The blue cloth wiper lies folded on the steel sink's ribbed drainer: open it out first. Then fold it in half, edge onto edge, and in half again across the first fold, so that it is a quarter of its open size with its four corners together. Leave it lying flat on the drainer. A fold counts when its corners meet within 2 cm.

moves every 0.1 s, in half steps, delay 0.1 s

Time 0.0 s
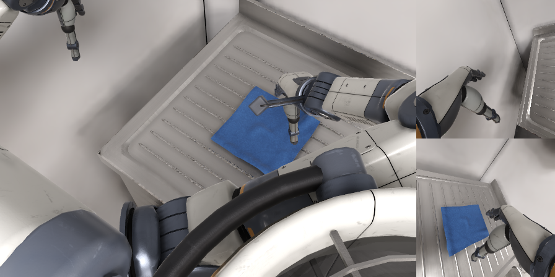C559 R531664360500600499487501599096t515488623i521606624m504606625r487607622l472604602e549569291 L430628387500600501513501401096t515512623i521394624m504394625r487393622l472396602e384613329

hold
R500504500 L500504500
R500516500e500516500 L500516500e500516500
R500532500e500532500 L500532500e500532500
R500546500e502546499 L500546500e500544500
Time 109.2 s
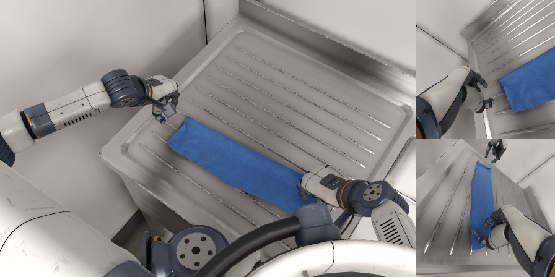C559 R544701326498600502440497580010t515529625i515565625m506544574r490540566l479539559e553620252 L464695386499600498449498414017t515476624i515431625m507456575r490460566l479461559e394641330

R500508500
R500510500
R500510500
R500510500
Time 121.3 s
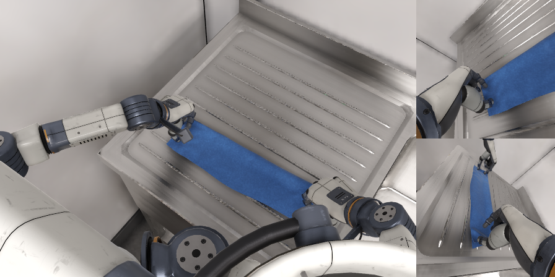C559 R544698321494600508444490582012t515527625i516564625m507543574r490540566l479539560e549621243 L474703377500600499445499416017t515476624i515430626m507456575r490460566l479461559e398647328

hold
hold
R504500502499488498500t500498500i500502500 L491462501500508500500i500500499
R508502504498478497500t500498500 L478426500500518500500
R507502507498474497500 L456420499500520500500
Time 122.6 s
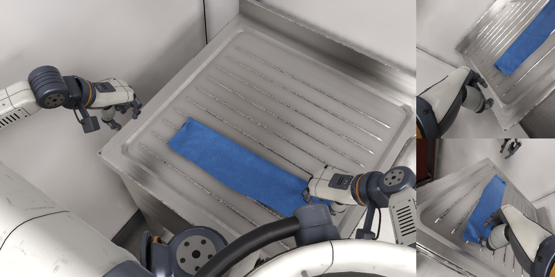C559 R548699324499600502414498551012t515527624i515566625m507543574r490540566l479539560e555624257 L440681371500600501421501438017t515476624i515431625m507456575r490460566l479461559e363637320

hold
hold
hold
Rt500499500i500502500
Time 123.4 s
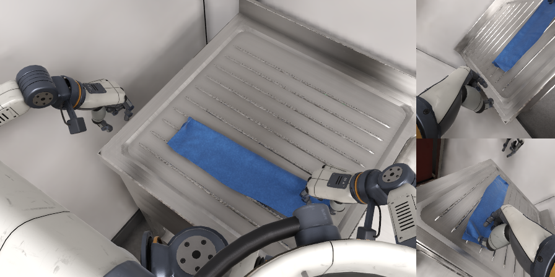C559 R547701324498600501413498550014t515526624i515568625m507543574r490540566l479539560e555624258 L439681370500600500420500440017t515476624i515431625m507456575r490460566l479461559e362637320

R500510500
R500510500
R498512501
R500512500
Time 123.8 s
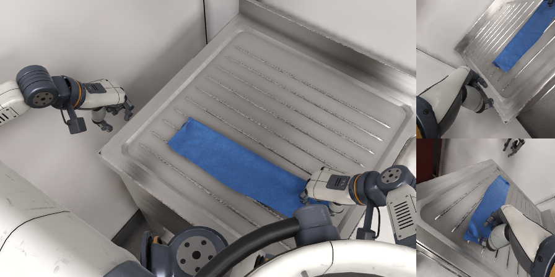C559 R547703324497600501413497549015t515526624i515568625m507543574r490540566l479539560e556625260 L439681370500600500420500440017t515476624i515431625m507456575r490460566l479461559e362637320

R500500500
hold
hold
hold
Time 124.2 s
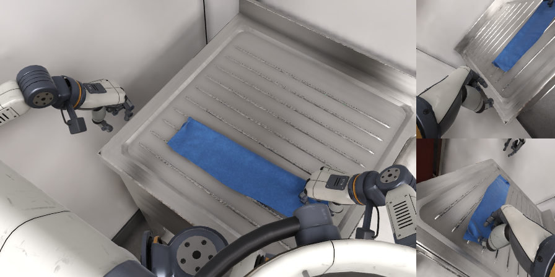C559 R547703325498600501413497549015t515526624i515568625m507543574r490540566l479539560e556625260 L439681370500600500420500440017t515476624i515431625m507456575r490460566l479461559e362637320

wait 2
Rt500504500i500497500
Rt500505500i500495500
Rt500505500
Rt500504500i500495500
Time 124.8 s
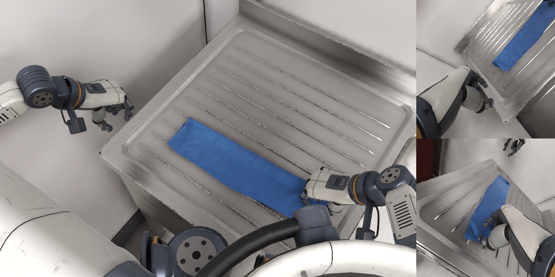C559 R547703325498600501413497549010t515529624i515565625m507543574r490540566l479539560e556625260 L439681370500600500420500440017t515476624i515431625m507456575r490460566l479461559e362637320

Rt500504500i501495500
Rt500504500i501495500
Rt500504500i501495500
R500502500t500504500i500495500
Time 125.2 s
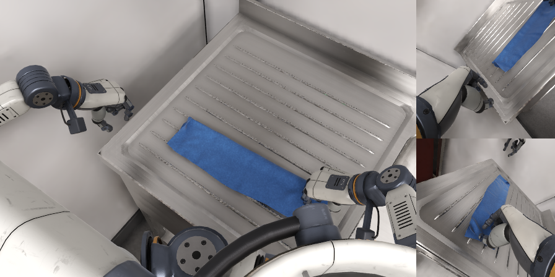C559 R547703325497600501413497549003t515534624i516559626m507543574r490540566l479539560e556625260 L439681370500600500420500440017t515476624i515431625m507456575r490460566l479461559e362637320

Rt500504500i500495500
R500504500t500504500i500495500
Rt500505500i501494500
Rt500505500i501494499
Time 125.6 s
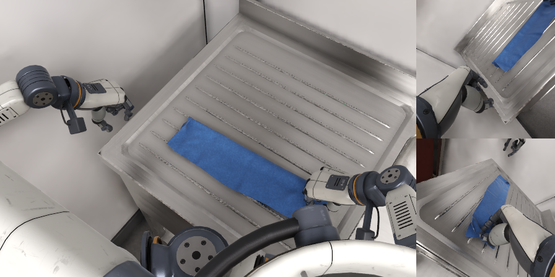C559 R547703325497600501413497549000t515538625i516554626m507543574r490540566l479539560e556625260 L439681370500600500420500440017t515476624i515431625m507456575r490460566l479461559e362636320

R500502500t500505500i501494498
Rt500506500
Rt500507498i501494498m500500499l500500499
Rt501511495i502489496m500500497r500500497l500500498
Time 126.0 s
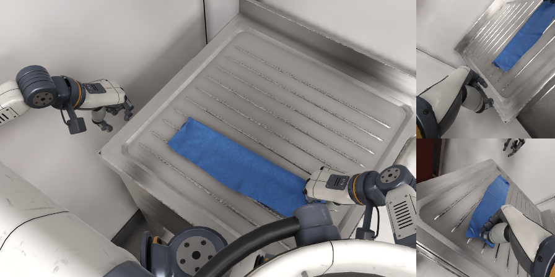C559 R547703325497600501413497549000t515540626i517551625m507543574r490540566l479539560e556625260 L439681370500600500420500440017t515476624i515431625m507456575r490460566l479461559e362637320

Rt501514494i502486495l501500497
Rm500500497r500500497
R500502500m500500497r500500497l501501497
R500504500t502515495i502486494m500500497r500500497
Rm500500497l500500498
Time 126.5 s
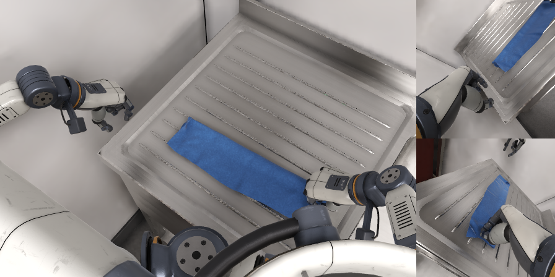C559 R547703325497600501413497549000t514540625i517549625m507543570r490540562l479539557e556625260 L439681370500600500420500440017t515476624i515431625m507456575r490460566l479461559e362637320

Rm500500497r500500497l500500498
Ri496489495m500500497l500500498
Ri496494497m500500497r500501497l500501498
Rm500500497l500501498
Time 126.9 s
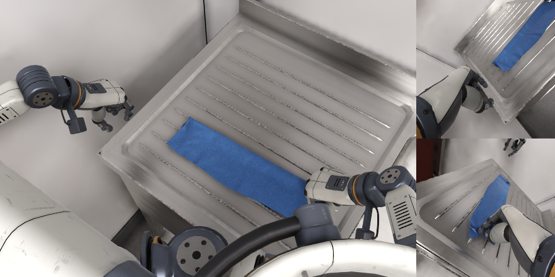C559 R547704325497600501413497549000t511548622i521544623m507543566r490540559l479540553e556625260 L439681370500600500420500440017t515476624i515431625m507456575r490460566l479461559e362637320

R500502500i499491496
Rm500501498r500501499
Rl500501499
Rr499501499
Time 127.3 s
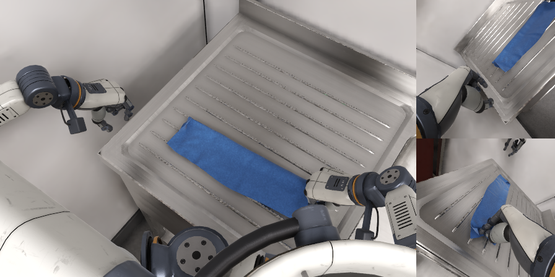C559 R547704325497600501413497549000t510549622i520543623m506545563r490541557l478541551e556625260 L439681370500600500420500440017t515476624i515431625m507456575r490460566l479461559e362637320

Rr499501499
Rr499501499
hold
R502498499t506502499i498497498m500500501r500500501l500499501
R505492497t506490502i497509502m500498504
R506486498498502497500t505480503i496522503m500497508r500499506l501498505
R504482499497502492500t506480503i496524504m500499508r500499505l501498507
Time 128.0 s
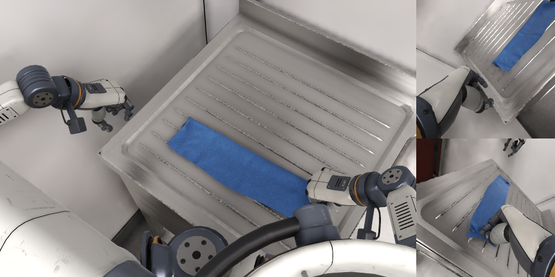C559 R548703324498600501413498549000t508545622i518543623m506543566r490542557l478541552e556625259 L439681370500600500420500440017t515476624i515431625m507456575r490460566l479461559e362637320

R500482500497500492500i497523503m500500506
R498484501t503491501i498512500r501498504
R497490502t501497500m500501502l500500502
Rr500499503
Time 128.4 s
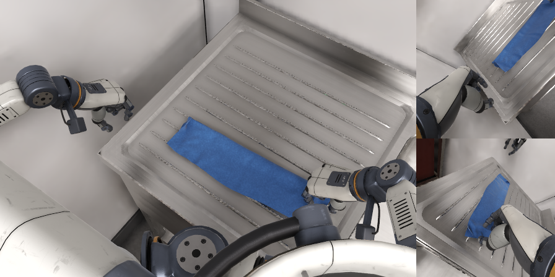C559 R548699324502600499413502550013t514526625i515566626m507543573r490540563l478539559e555623258 L439681370500600500420500440017t515476624i515431625m507456575r490460566l479461559e362637320

Ri500501500
hold
Rr500501501
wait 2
R493506505500494500500
R487510509500490500500
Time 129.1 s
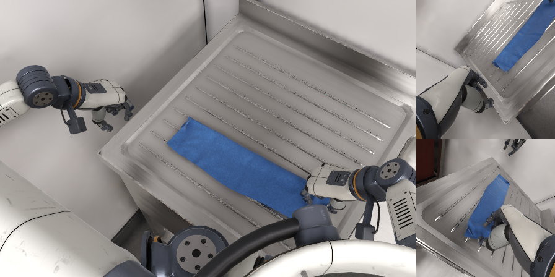C559 R548699324502600499413502549015t515526625i515568626m507544574r490540566l478539560e556623259 L439681370500600500420500440017t515476624i515431625m507456575r490460566l479461559e362637320

R488512508500492500500
R493510505
R498506501
hold
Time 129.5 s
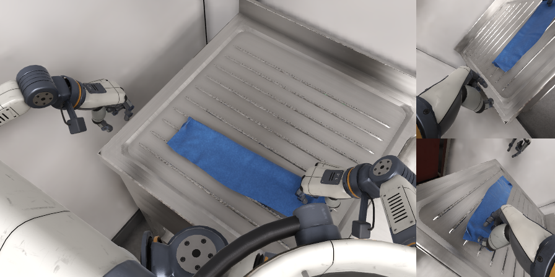C559 R546701326502600499411502545015t515526625i515568626m507544574r490540566l478539560e556624261 L439681370500600500420500440017t515476624i515431625m507456575r490460566l479461559e362637320

hold
hold
R500502500
R500506500
R500508500
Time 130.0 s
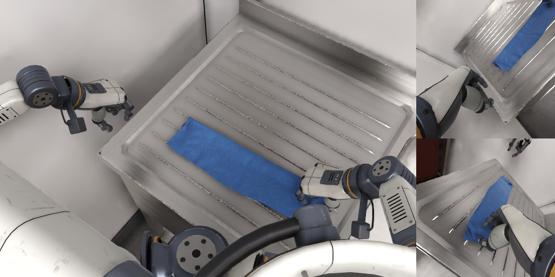C559 R546702326502600499411502545015t515526625i515568626m507544574r490540566l478539560e556624261 L439681370500600500420500440017t515476624i515431625m507456575r490460566l479461559e362637320

R500510500499500498500
R500510500
R500510500
R500500500
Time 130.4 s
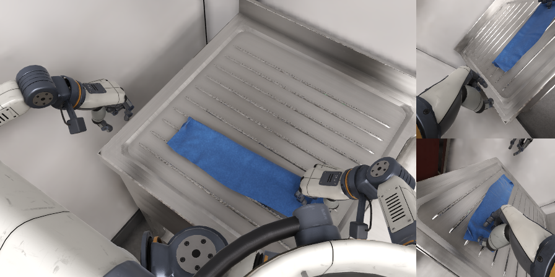C559 R545703326502600499411502545015t515526625i515567625m507544574r490540566l478539560e556624262 L438681370500600500420500440017t515476624i515431625m507456575r490460566l479461559e362636320

hold
hold
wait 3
Rt500506500i500495500
R500502500
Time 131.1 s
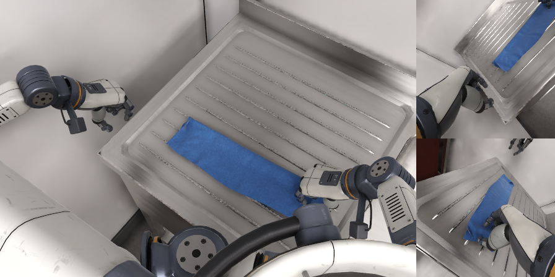C559 R546703326503600499411503545015t515526625i515567625m507544574r490540566l478539560e556624262 L439681370500600500420500440017t515476624i515431625m507456575r490460566l479461559e362637320

R500504500t500506500i500495500
Rt500506500i500494500
Rt500505500
Rt500506500i501494500
